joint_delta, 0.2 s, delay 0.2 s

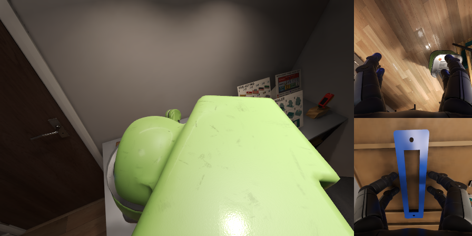R joints 86 19 31 47 139 120 -57, 115 -710 21, 0 0 -100, -34 94 0, 64, tips 19 -40 146, 18 40 146, -18 40 146, -18 -40 146. L joints 43 21 40 57 107 163 154, 455 546 160, 0 0 -100, 0 -100 0, 126, tips 18 74 147, 18 -74 147, -18 -74 147, -18 74 147. Torso joints 723. Base. Head -85 40. Camera 39 -86 780, 7 -77 -64, -100 -9 0

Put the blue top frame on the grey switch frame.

R500501500500500500500484t500509500i500492500m500492500r500508500 B500500500
